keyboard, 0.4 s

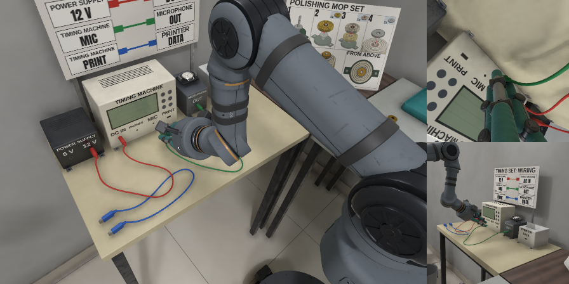R -98 582 541, -54 58 61, 39 81 -43, 14. Camera 633, 5 75 66, 100 -7 0

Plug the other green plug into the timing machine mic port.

> a9 f2 w11 e1 x14
